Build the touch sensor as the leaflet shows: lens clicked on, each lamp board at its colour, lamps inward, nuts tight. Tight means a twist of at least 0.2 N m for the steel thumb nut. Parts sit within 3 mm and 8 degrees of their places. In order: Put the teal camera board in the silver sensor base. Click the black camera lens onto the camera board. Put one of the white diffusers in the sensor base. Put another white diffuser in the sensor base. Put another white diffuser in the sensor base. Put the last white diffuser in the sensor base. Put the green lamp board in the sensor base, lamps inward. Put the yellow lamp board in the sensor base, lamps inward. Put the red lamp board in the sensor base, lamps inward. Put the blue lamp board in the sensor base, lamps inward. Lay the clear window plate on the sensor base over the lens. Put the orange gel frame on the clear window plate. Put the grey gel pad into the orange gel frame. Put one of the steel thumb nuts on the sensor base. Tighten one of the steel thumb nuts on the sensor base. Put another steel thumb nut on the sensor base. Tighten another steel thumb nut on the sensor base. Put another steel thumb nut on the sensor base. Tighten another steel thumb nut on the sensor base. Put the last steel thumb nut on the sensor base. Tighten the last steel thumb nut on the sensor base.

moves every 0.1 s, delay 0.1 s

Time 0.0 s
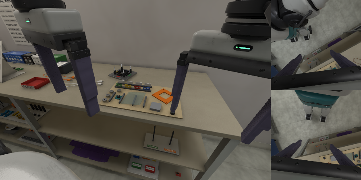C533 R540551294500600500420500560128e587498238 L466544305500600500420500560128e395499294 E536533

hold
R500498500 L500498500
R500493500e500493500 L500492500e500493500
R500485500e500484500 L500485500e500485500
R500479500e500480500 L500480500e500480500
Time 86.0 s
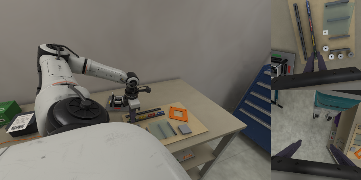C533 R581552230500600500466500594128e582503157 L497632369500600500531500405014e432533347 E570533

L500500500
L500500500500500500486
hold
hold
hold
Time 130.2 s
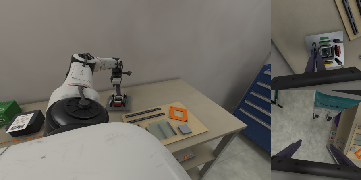C533 R581551230500600500466500594128e582503157 L471631427500600500499500400009e450543357 E570533

L501491501
L501480500
L501468499
L505463494500500500540
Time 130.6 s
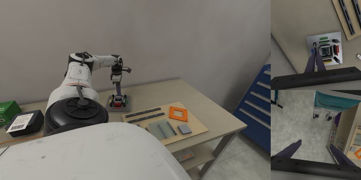C533 R581551230500600500466500594128e582503157 L471625427500600500499500400009e449542357 E570533

L513462486500499500540
L523471476499498500540e484497493
L531485467499497500540
L535496463499497500540
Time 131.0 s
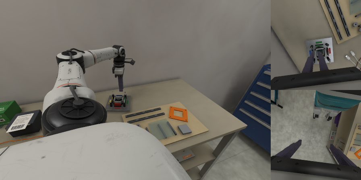C533 R581551230500600500466500594128e582503157 L479611419500600500501500400030e442540354 E570533

L535499462499497500540
L535499462499497500540
L536500461499497499540
L535500461499498499526
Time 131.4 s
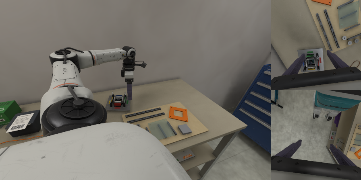C533 R581551230500600500466500594128e582503157 L494609402500600501505501400109e439538352 E570533

L533499463499498500500
L532500463499497500500
L533501462499497499500
L533501461499498499500
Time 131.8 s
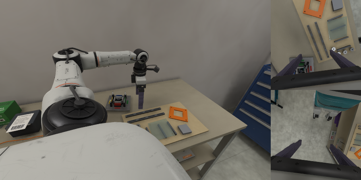C533 R581551230500600500466500594128e582503157 L509609385500600501510501400125e441538353 E570533

L533500460499498500500
L533500461499497500500
L533502464499497500500
L532509466499498500500
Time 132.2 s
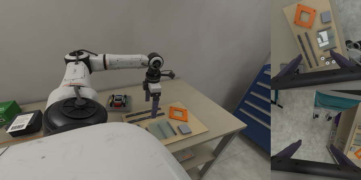C533 R581551230500600500466500594128e582503157 L524609368500600500514500401125e448541357 E570533

L529518467499498500500
L522527473500497499500
L513535482500497499500
L506534490
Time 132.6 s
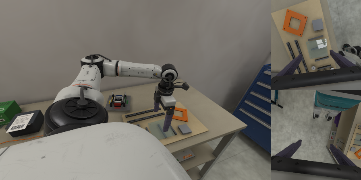C533 R581551230500600500466500594128e582503157 L535619355500600500518500402125e459545360 E570533

L503525497e505502502
L501514500e502498501
hold
hold
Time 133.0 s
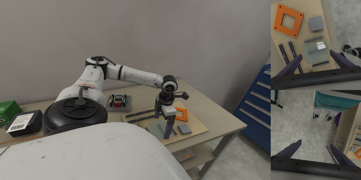C533 R581551230500600500466500594128e582503157 L536628353500600500519500402125e463547360 E570533

hold
hold
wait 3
L500501500501500498500
L500502500501500496500
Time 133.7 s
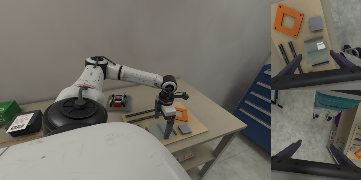C533 R581551230500600500466500594128e582503157 L536628353501600500518500402125e462547360 E570533

L499504501502499493500
L500505501503499490500
L500505500503500490500
L500505500502500493500
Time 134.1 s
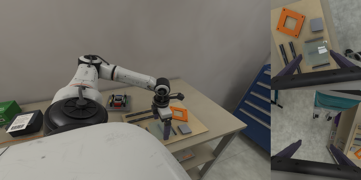C533 R581551230500600500466500594128e582503157 L536630354513599504519501402125e456545359 E570533

L500507500501500496500
L501508500
L501505500
hold
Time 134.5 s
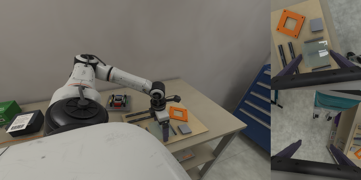C533 R581551230500600500466500594128e582503157 L536633354518598505519502402125e453544358 E570533

hold
L500500500500500500460
L500500501500500500460
L500500501500500500460
hold
L500499500500500500460
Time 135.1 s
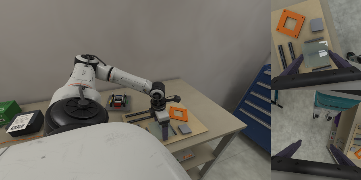C533 R581551230500600500466500594128e582503157 L536633354518598505519502402111e453544358 E570533

L500499500500500500490
L501500500500500500490
L500500500500500500490
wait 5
L501494500
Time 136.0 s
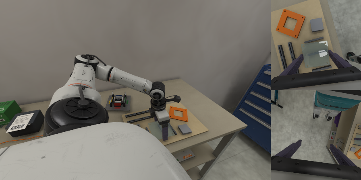C533 R581551230500600500466500594128e582503157 L536633354518598505519502402111e453544358 E570533

L500485500
L498472501500501501500
L494463504500502502500
L486461512499502502500
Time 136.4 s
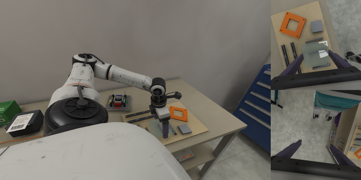C533 R581551230500600500466500594128e582503157 L536626354517598505519502402111e451543358 E570533

L476465522499502502500
L468476531499503503500
L463487536499503503500
L461494536499503503500
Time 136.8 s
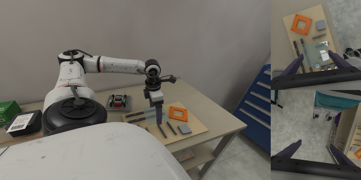C533 R581551230500600500466500594128e582503157 L526611363514599504515501401111e442539354 E570533

L460498535500503503500
L460500535500503504500
L460500536500503503500e488499492
L461499536500503503500
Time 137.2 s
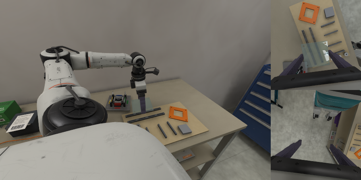C533 R581551230500600500466500594128e582503157 L509610379510599501510500400111e433536349 E570533

L462498536500502503500
L462499536500503503500
L461499536501503503500
L461500536501503504500
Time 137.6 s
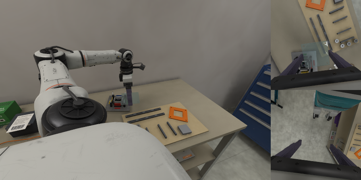C533 R581552230500600500466500594128e582503157 L492610395507600500505499400111e430536347 E570533

L462503536500503504500e506504504
L467511532500502503500e509507507
L475518526501502503500
L486519516
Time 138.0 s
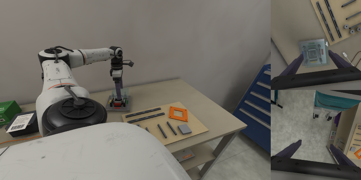C533 R581551230500600500466500594128e582503157 L475611411502600499501499400111e433536348 E570533

L496516506501501501500
L500509501
hold
hold
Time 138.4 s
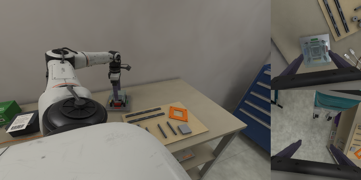C533 R581551230500600500466500594128e582503157 L471618415500600500499500400111e435537350 E570533

hold
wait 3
L500502500
L501504500
L501505500
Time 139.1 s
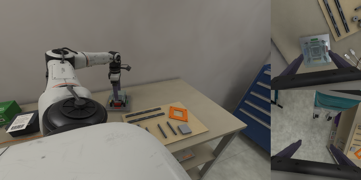C533 R581551230500600500466500594128e582503157 L471619415500600500500500400111e435537350 E570533

L500505500
hold
hold
hold
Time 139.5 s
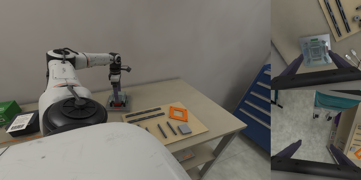C533 R581551230500600500466500594128e582503157 L472620415500600500500500400111e436538350 E570533

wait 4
L500503500
L500507500
L500509500
L500510500
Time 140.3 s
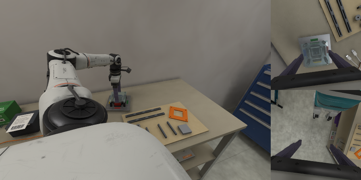C533 R581551230500600500466500594128e582503157 L472622415500600500500500400111e436538350 E570533

L500509499
L500507500
hold
L500501500500501500514
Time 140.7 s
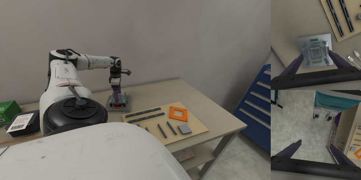C533 R581551230500600500466500594128e582503157 L471626415500600500500500400111e437538351 E570533

L500501500500501500511
hold
hold
L500499500
